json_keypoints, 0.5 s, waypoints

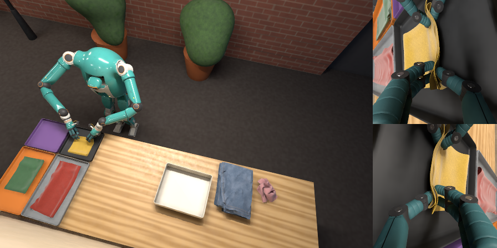R 561 -61 832, 52 50 -69, 72 16 67, 0, tips 0 -9 147, 12 7 148, -12 7 147. L 560 53 835, 52 -50 -69, -73 17 -67, 0, tips 0 10 147, 12 -7 148, -12 -6 147. Base. Camera 1102 944 2483, -48 -6 -87, -23 97 5
{"right": {"points": [498.5, -121.0, 914.2, 554.0, -62.5, 824.9, 568.5, -59.2, 838.3], "thumb": [0.0, -9.4, 146.5], "index": [11.5, 6.6, 147.6], "middle": [-11.5, 6.9, 147.3]}, "left": {"points": [498.1, 113.1, 918.3, 553.0, 54.4, 828.6, 567.5, 51.0, 841.9], "thumb": [0.0, 9.6, 146.5], "index": [11.5, -7.4, 147.7], "middle": [-11.5, -5.7, 147.0]}, "base": [0.0, 0.0, 0.000]}

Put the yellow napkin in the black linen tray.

{"right": {"points": [509.2, -118.5, 923.3, 564.7, -59.9, 833.8, 579.2, -56.6, 847.2], "thumb": [0.0, -10.4, 143.5], "index": [11.5, 10.1, 145.6], "middle": [-11.5, 10.8, 145.3]}, "left": {"points": [508.9, 111.8, 926.6, 563.7, 53.1, 836.8, 578.2, 49.7, 850.2], "thumb": [0.0, 2.1, 139.5], "index": [11.5, -3.9, 142.7], "middle": [-11.5, -4.2, 143.0]}, "base": [0.0, 0.2, 0.000]}
